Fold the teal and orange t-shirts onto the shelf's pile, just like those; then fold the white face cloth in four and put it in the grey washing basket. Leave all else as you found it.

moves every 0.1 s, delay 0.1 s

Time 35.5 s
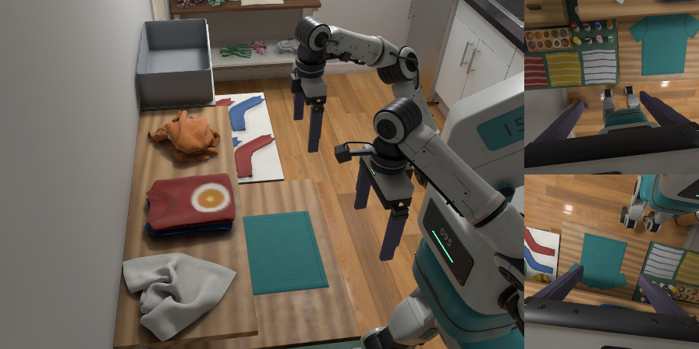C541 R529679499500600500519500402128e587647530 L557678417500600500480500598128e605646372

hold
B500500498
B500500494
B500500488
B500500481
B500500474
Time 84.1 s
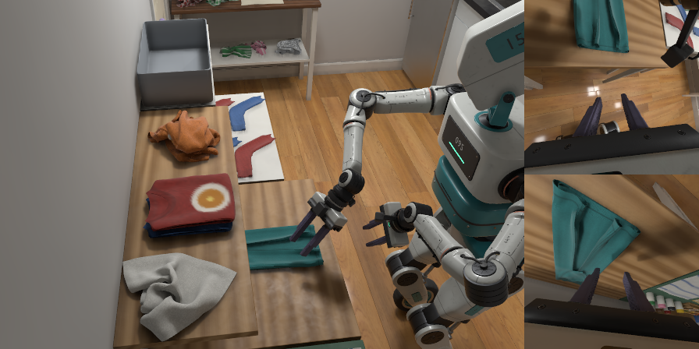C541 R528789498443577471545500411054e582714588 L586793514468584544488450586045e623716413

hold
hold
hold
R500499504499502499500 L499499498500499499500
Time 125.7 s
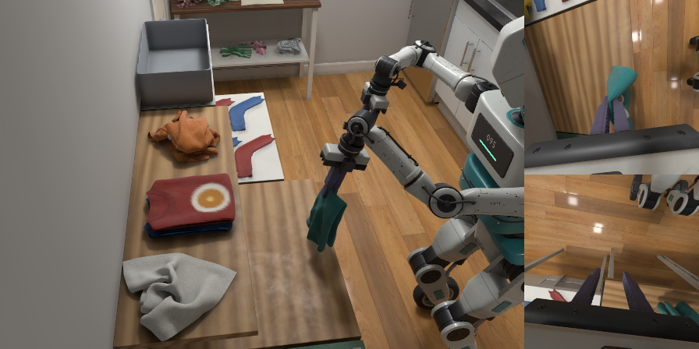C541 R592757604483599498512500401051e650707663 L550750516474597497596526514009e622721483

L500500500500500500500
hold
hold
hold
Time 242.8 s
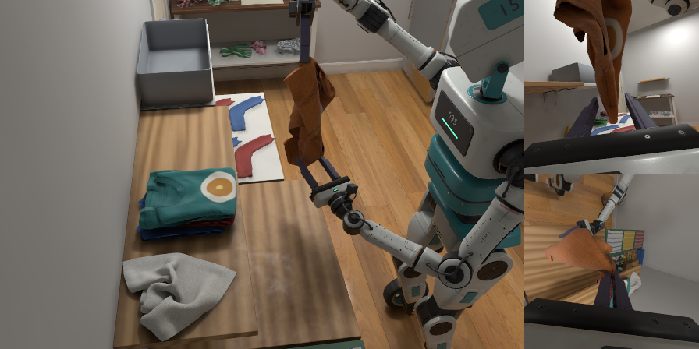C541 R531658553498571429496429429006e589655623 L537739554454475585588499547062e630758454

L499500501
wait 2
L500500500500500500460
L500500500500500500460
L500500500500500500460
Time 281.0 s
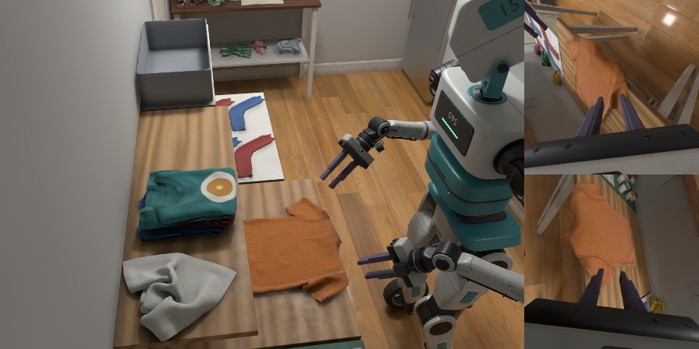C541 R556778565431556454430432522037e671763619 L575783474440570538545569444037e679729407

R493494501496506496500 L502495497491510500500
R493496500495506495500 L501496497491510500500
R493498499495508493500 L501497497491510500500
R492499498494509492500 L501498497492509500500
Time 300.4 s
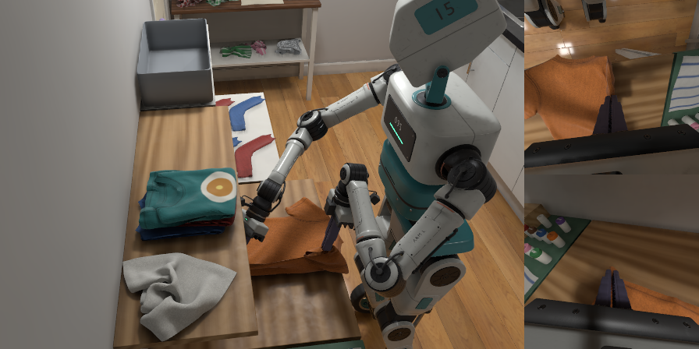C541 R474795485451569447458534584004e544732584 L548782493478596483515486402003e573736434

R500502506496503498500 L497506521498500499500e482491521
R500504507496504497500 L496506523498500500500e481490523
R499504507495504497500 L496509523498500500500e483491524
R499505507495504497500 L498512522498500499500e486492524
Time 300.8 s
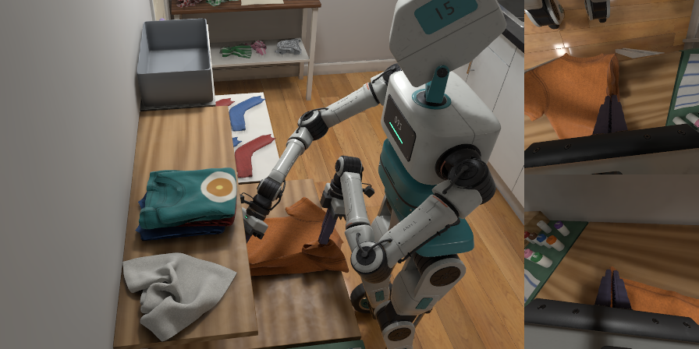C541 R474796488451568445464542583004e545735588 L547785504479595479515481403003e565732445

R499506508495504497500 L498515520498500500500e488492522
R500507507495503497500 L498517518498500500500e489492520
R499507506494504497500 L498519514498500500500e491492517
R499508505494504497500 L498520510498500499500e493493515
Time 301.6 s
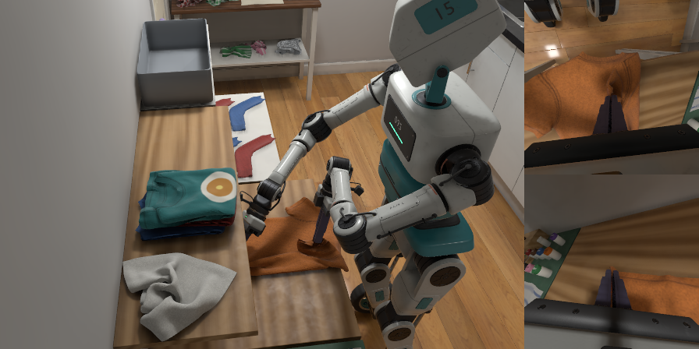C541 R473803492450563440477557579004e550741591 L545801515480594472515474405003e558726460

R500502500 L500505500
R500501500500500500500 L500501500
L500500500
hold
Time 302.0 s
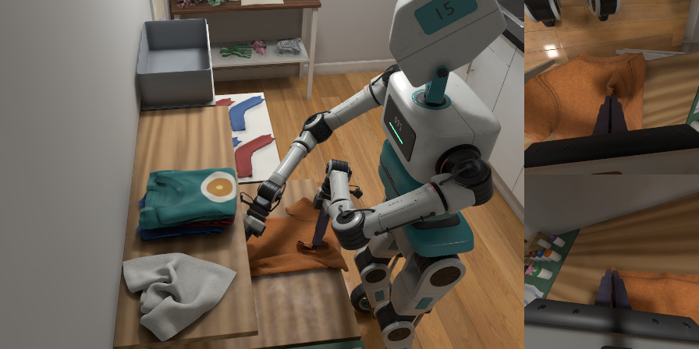C541 R473803492450562440478558578004e550741591 L545803515480594472515474404003e558725461

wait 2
R499500501506500501505 L500500502502500500514
R498500503512500503512 L500500504504500501516
R498499503513500504500 L499500505505501501500
R498499504514500504520 L499500505505501501525
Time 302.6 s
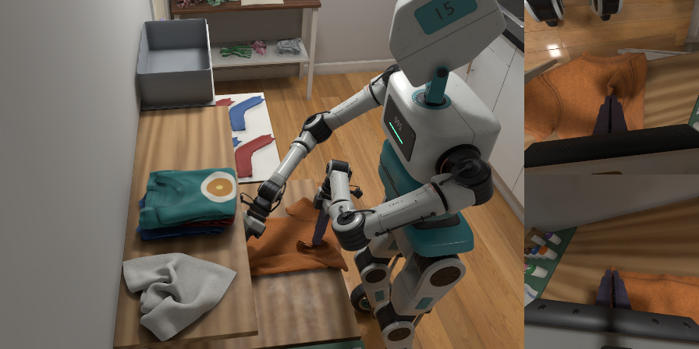C541 R473803493448567447476548585004e549740589 L545803516479595476515478403005e558725459

R498499503514501504500 L499500505505500501500
R498499503514501504508 L500500505505500501509
R499499503514500504500 L500499504505500500500
R499498504514500504508 L500500505505500500510
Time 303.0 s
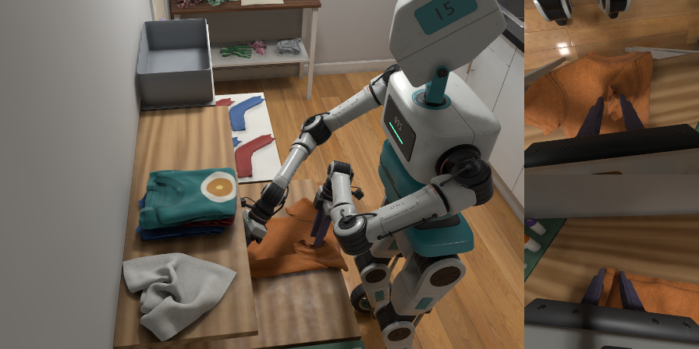C541 R472802495443574465474524593033e547737582 L545803518478596484514487402037e559726456

R499499504514500504500 L499500505505500501500
R498498504513500504500e494487485 L499500505504500501500
R498499506e493488494 L499500506
R498501508e495493504 L498501509501500500500
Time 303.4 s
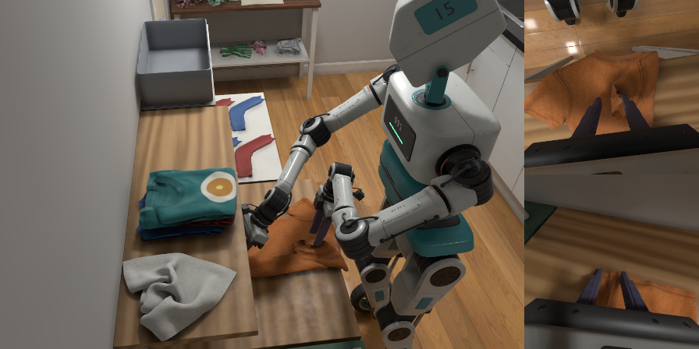C541 R471802497439576477473507596041e545732577 L544803520477597489514492401047e559726454

R499502512500500500500 L497501514
R499502515 L496501517
R499503516 L495501518
R498502516 L495501517
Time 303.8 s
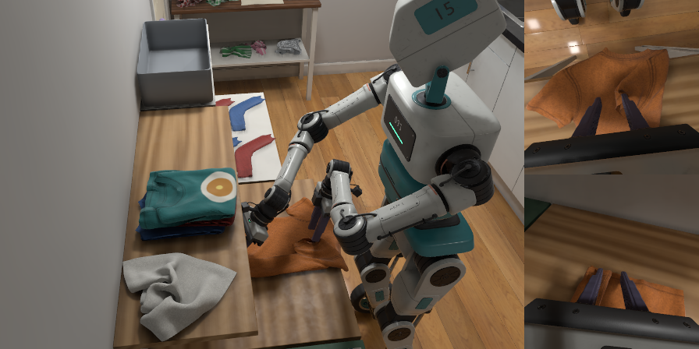C541 R471803502439576478473506596041e544732583 L543803527477597490515493401047e559727461

R498500513 L496500513
R499498510 L497498509
R499494508 L498493506
R500488507 L497487504
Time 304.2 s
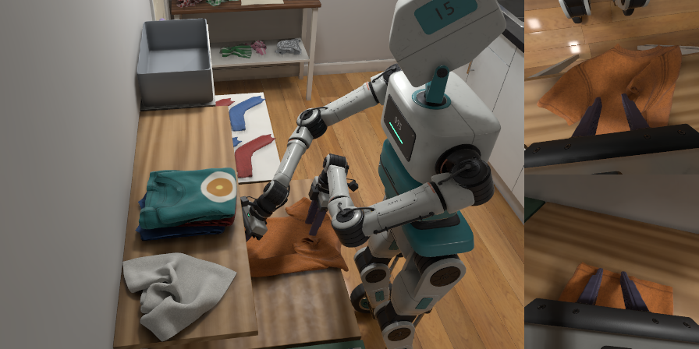C541 R470802508439576478473507596041e544732588 L541803532477597490514493401047e558727465

R501483505 L498483503
R501482504501500500503 L499481501500500500497
R500485502 L499484501
R500490501 L499489500500500500507
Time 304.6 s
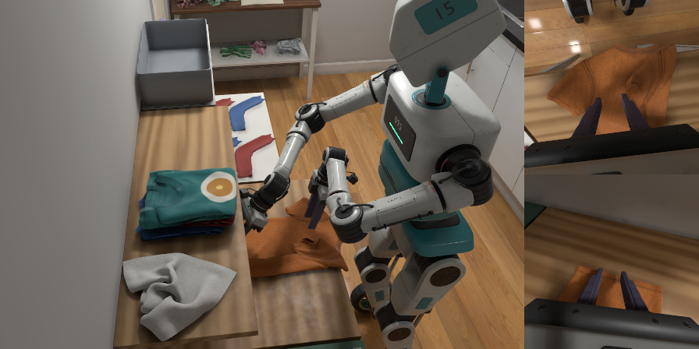C541 R471795510439576478473506596041e542729592 L541795533477597490514493401047e557723466

R500495501
R500499500500500500497
R500500500
L500500500
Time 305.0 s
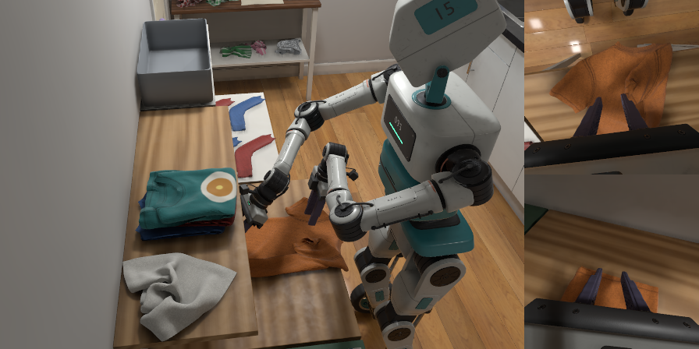C541 R470793510439576478473506596044e542729592 L540793533477597490514493401044e556723466

hold
hold
hold
R500499507500500499500 L500499496500501501500
R499498516500499499500 L500497492500502502500
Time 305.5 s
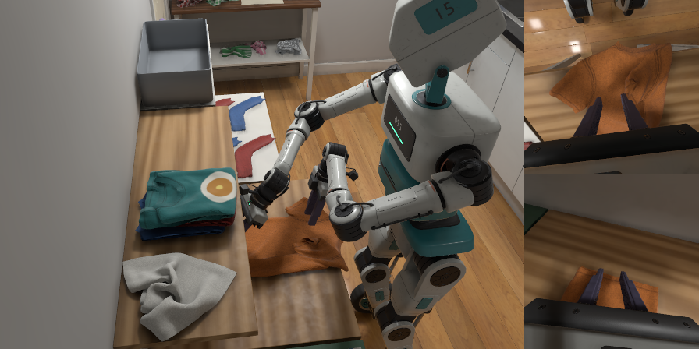C541 R471793510439576478473506596039e542729593 L541793533477597490514493401044e556723465

R499496527501498499500 L499496488501503503500
R500495536501498498500 L497495485501504504500
R503494540501498498500 L495494482501504504500
R506494541501498498500e506489539 L493494483501504505497
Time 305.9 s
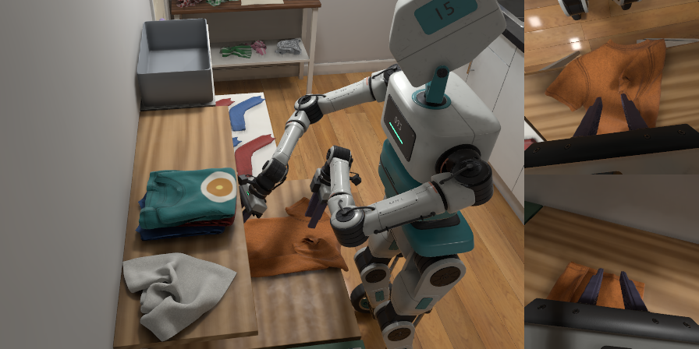C541 R471791524441578478471505595039e543726608 L540791527471595493509495401044e557721456

R510495539502498498500e507488537 L491495484501505505500
R512496537502497497500 L488495486501505505507
R515497534501497497500 L485496488501505505500
R516497530501498498500 L484497491501505505500
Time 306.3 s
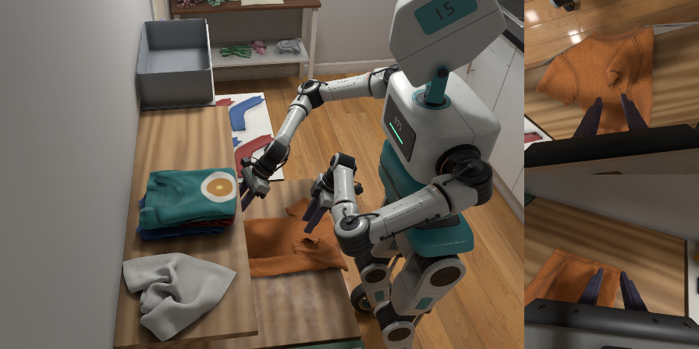C541 R475789541445580477467504594039e548722624 L535788521463593497502498400041e558718447

R519499526502498497500 L482498494501505505500
R522500522503497496500 L480498497502506506500
R527501521503496496500 L476499498502506507500e502493490
R533501521503495496500 L472500499502507507500
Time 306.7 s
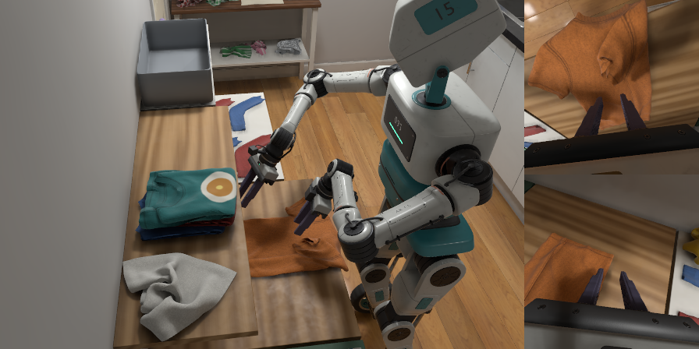C541 R485788552449583477463503593039e554718635 L526788518455589503493500400041e559716442

R537501520503495496500 L467501500502507507500
R540502519503496495500 L463501501502507508500
R541502518503496495500e517490521 L461501500502507508500
R540501515503495496500e516489519 L462502501502508508500
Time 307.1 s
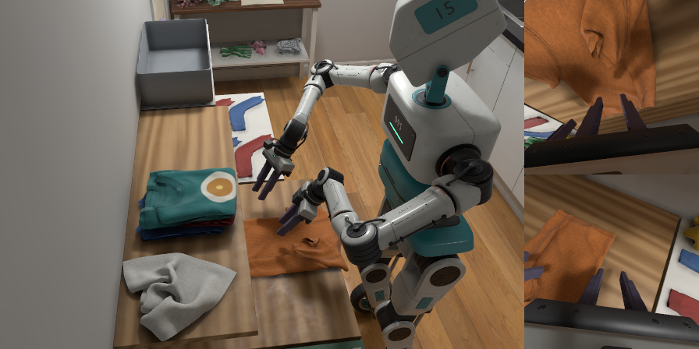C541 R502789561456587478457502590039e562715645 L511788519446584510483501402041e560715439

R537501511503495496500 L463503502502507507500
R533501508502496496500 L464504504502506507500
R530503506502497496500 L465505509502506506500e496502510
R528505504502498497500 L466506514501505504500e493501517
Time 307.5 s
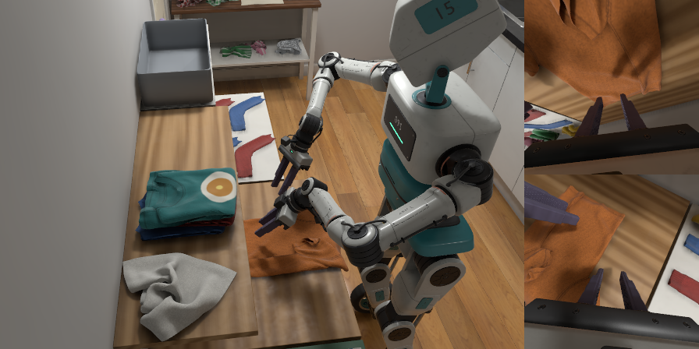C541 R518789566462590478451501587039e568712650 L494789520439577518472501404041e559715441

R526508502502498498500 L466507519501504504500e493505523
R524510502501498498500 L467509523502503504500e494508528
R522512501501498497500 L468511525502503504500e495510532
R520514501501498498497 L470513526501504504495e496511534
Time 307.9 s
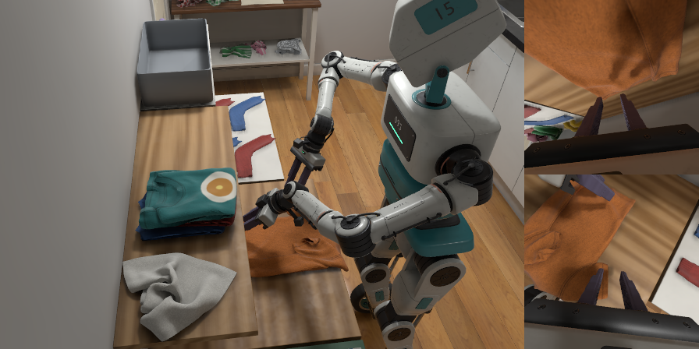C541 R529793567466592479448500586039e570713651 L479793529436573523467501406041e556718453

R516517501501498499507 L474515523501503503500e498511534
R511518502501499499500 L479515518501501502500e500510532
R507516501 L486513512501501501505
R505513501 L491511508500500501500
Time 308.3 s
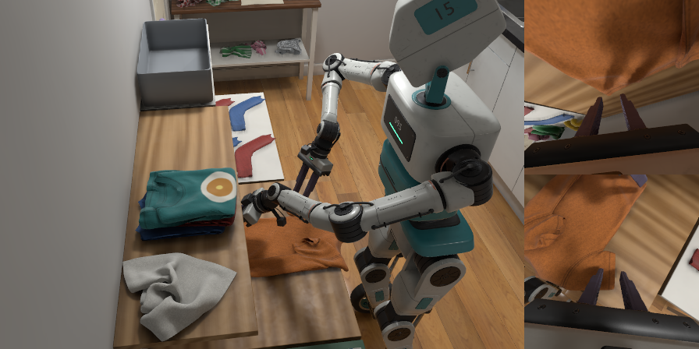C541 R536800567468593480447500585036e571716651 L468799538435571527463501407036e556722467

R503507501
L500502502500500500500
L500500500
hold
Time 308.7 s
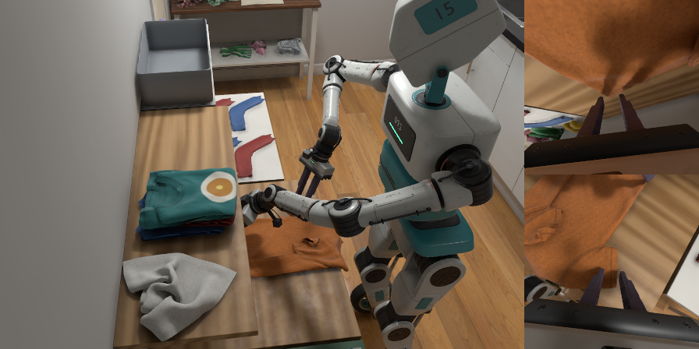C541 R537803567468593480447500585036e572717651 L466801539434571527463500407036e556723469

hold
hold
R500504498 L501503500
R500508496499499500500 L501507500
R501509495 L501509500
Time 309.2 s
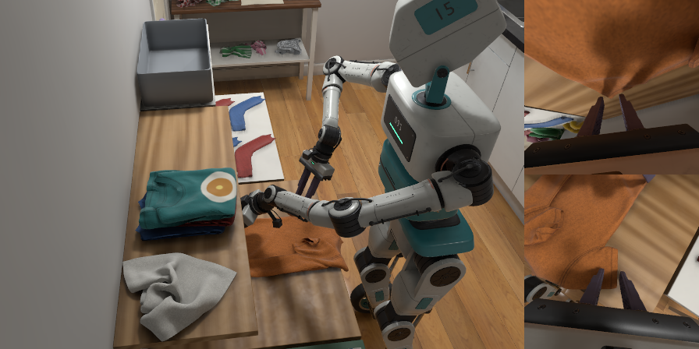C541 R537804567468593479446501584036e571718650 L467803539434571527463501407036e557724470

R501508496 L502508499
R501505498
hold
L500500500
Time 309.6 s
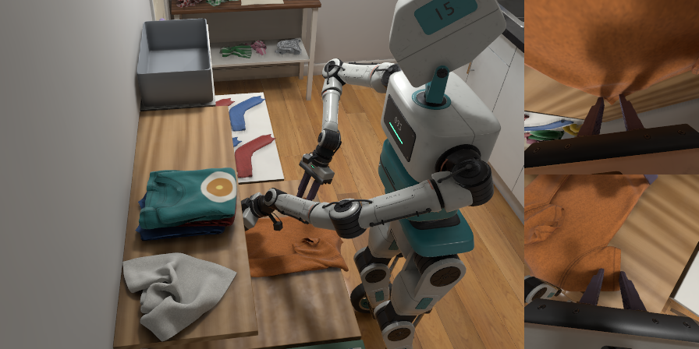C541 R537807566468592479446501584036e571720649 L467805539434571527463501407036e557725470

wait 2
R500501500 L500501500
R500503500 L500503500
R500503500 L500504501
R500504500 L500504500
R500504500 L500504500
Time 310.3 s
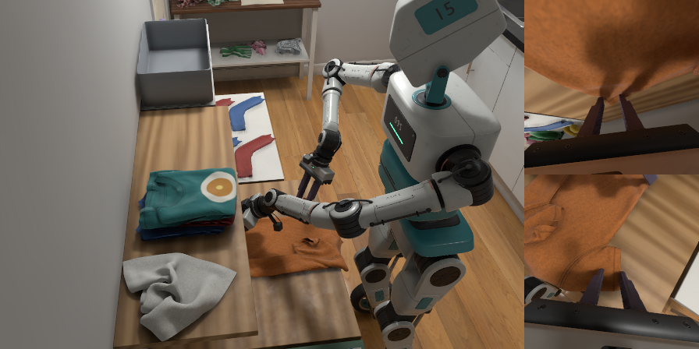C541 R537807566468592479446501584036e571720649 L467806539434570527463500407036e558726471

hold
R500503500 L500505500
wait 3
R500503500500500500493 L501505500500500499493
hold
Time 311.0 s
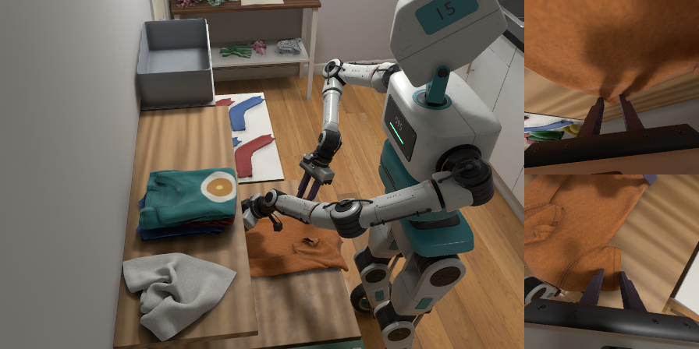C541 R537807566468592479446500584036e571720649 L467806539434570527463500407036e558726471

R500503500500500499500 L500504500
R500503500500500499504 L501504500500500499504
L501504500500500499504
hold
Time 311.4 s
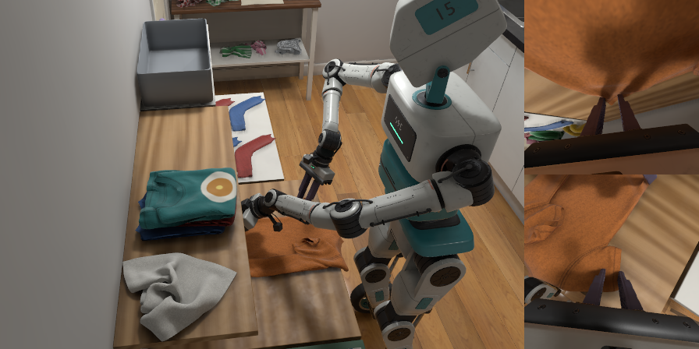C541 R537807565468592479446500584029e571720649 L467806539434570527463500407029e558726471

R500503500500500499494 L501505500500500499494
R501503499 L500505499
R501503498500500500490 L500504498500500499493
R502503498500500500490 L500505496
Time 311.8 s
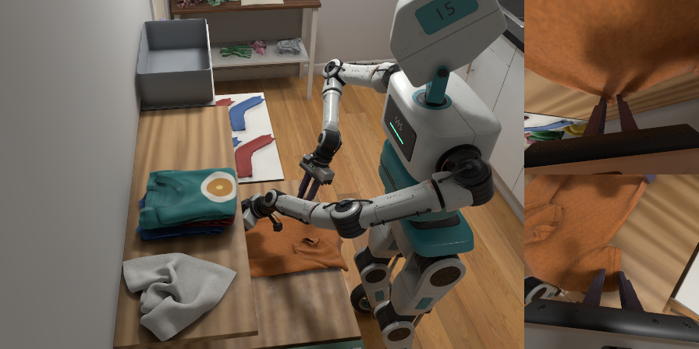C541 R537807565468592479446500584030e571720649 L467806539434570527463500407017e558726471

R502503498500500499490 L499505496500499499495
R502504497500500499490 L499504495
R502503497500500499490 L499505495500500499496
R503503497500500499490 L499505495
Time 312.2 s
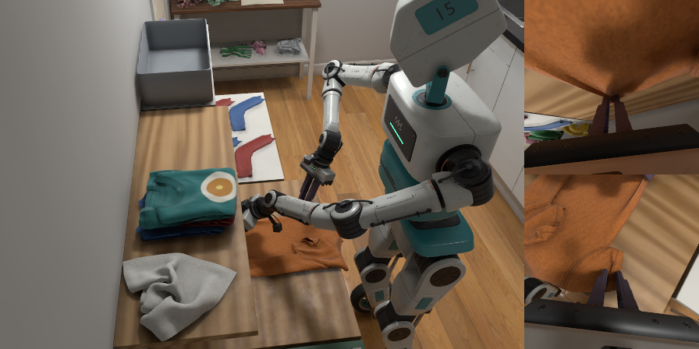C541 R538807564468592479446500584020e570721648 L466806538434570527463501407007e558726470

R503503497 L499504495499499499495
R502503497500500500495 L499505494499499499500
R502503497500500500495 L499505494
R503503497500500499495 L498505494
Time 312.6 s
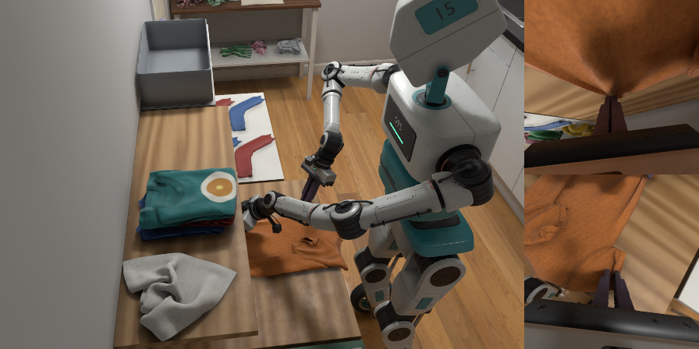C541 R538807563468592479446500584010e570722648 L466806537434570527463501407002e558726469

L498505494
R501504499
L500504496
R501503499
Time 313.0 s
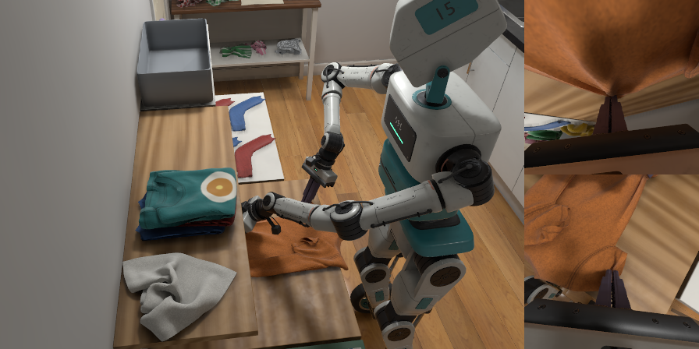C541 R539807563468592479446500584003e570722647 L466806536434570527463501407002e558726469

hold
L500505498
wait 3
R501502500 L500504497
R501497500 L500501497500499499500
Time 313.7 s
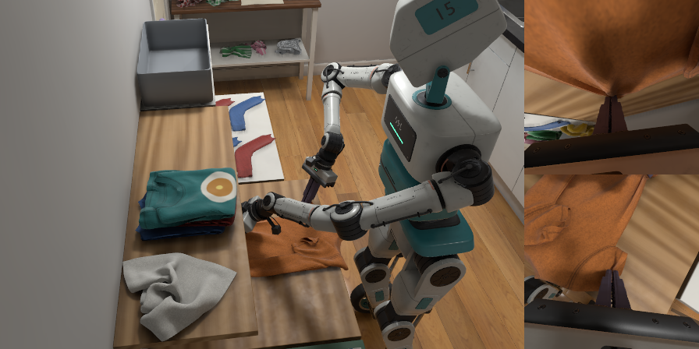C541 R539807562468592479446500584003e570722647 L466806536434570527463501407002e558726469

R501491499501502499500 L500498498501498498500
R499485498502504499500 L500495498502498498500
R500481496502504499500 L500492498503497498500
R500479495502505499500 L500491498504496498500
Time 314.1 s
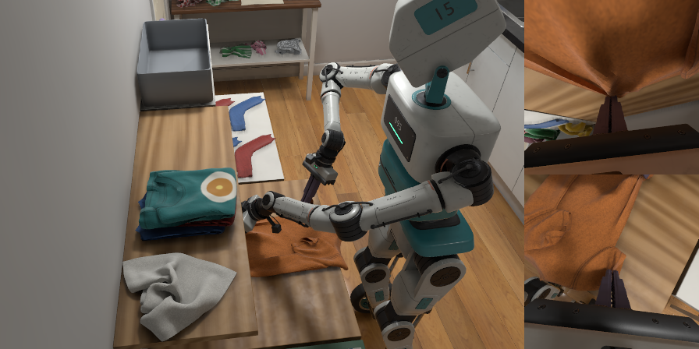C541 R539801562468593483450499587003e568722646 L466804535435571527466505406002e557724467

R500479494503506500500 L500491497505496497500
R501480491503506500500 L501492496505496497500
R501481488503505499500 L501492494505497498500
R502482486503505499500 L500493494505497498500
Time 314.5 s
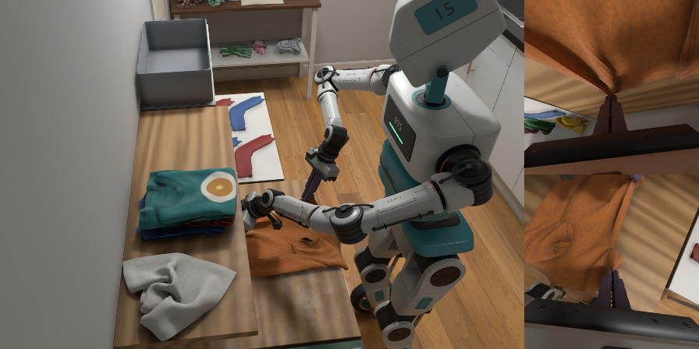C541 R540791557468594490458496591003e561724640 L466799533436572529473514405002e557723462

R503484484503506499500e478505472 L500494494505496498500
R503485482503506499500 L500494493504496498500
R502486481503505499500 L500495493504496498500
R502489480503505499500 L500496492505496498500
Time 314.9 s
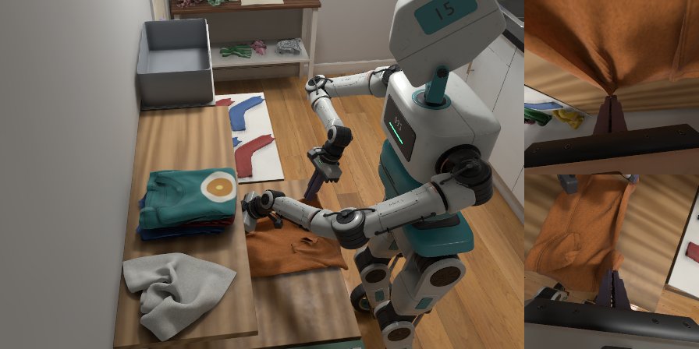C541 R541785550469595496465493593003e552726626 L466797530437572529478520404002e557722458

R503491479503506499500e481500464 L502497493505497498500
R504493478503506499500e480494463 L501497492505497499500
R504495478503505500500e481490464 L501497493505497499500
R504497477502505500500e484489464 L501499492505496498500
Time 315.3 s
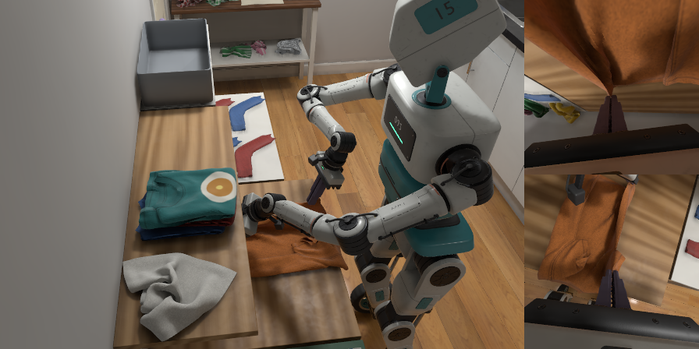C541 R542781540470595503473489596003e543724610 L466796527437571532484528405002e558723453

R504498476502506499500e486489464 L501499492505496498500
R504501477502506499500e489490465 L501501491505496499500
R504503478502505500500e492490467 L501502491505497499500
R503505478502505501500e494489468 L501502491505497499500
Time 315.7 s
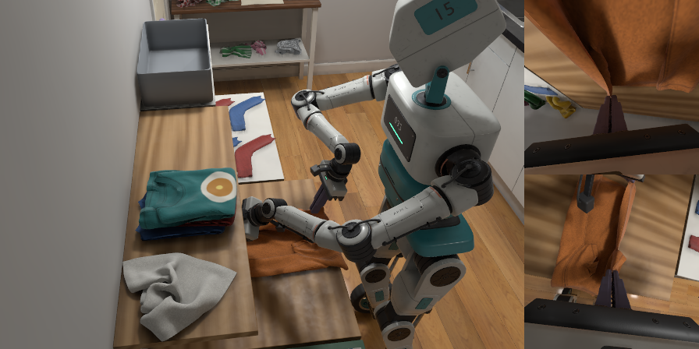C541 R544782530471595509482485597003e538720594 L467796523437570534490536407002e560724449

R502506479502506501500e496489468 L501501492506496499500
R503508480502506500500e497489470 L501503491506496499500
R503510480502506500500e499490470 L502505492505496499500
R502513481502506500500e502495472 L501505493505496499500
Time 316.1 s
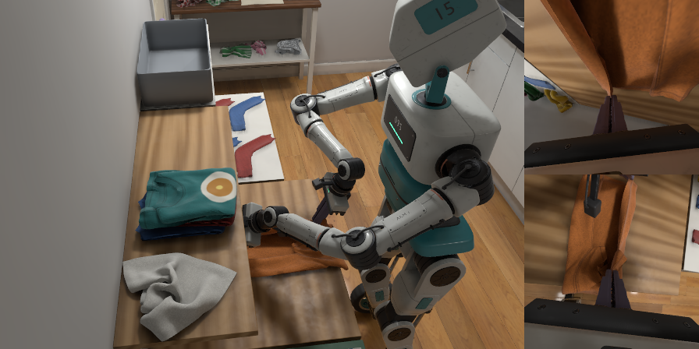C541 R545785521471594515491481598003e537715579 L468797519436568536496543410002e562727445

R502516483502506500500e505502475 L501506494506496499500
R502518486502506500500 L500507494506496499500
R501518489502506500500 L500507495506496499500
R500519492502506500500 L500508497506496500500
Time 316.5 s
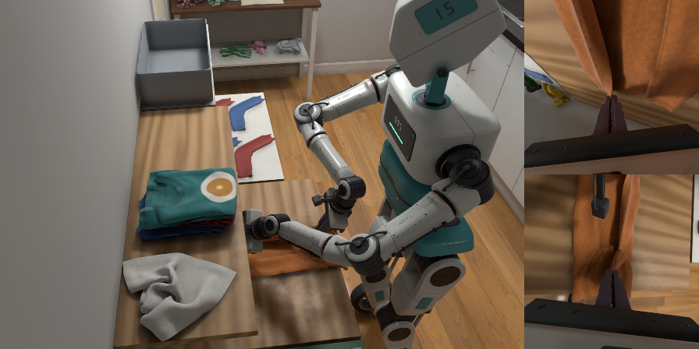C541 R546793515473594522501477597003e540718569 L468800516435566538502552414002e565730443

R501520494502505500500 L500508497506496500500
R501516496501504500500 L500506498504497500500
R501510498500503500500 L500504499503498500500
R501504499
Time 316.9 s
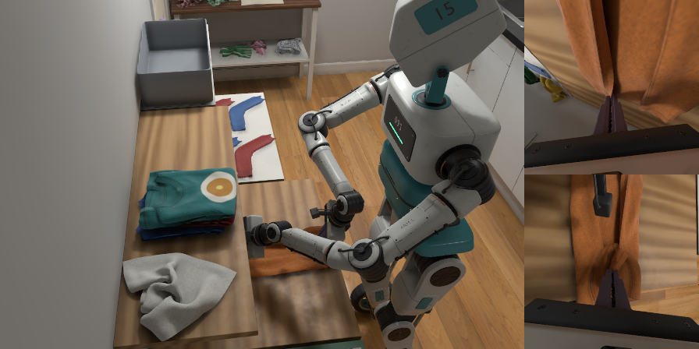C541 R546800513475593526507475597003e542721565 L468803515433563539506558419002e567734443

hold
R500500500
hold
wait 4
R500500500500500500506 L500500500499500500514
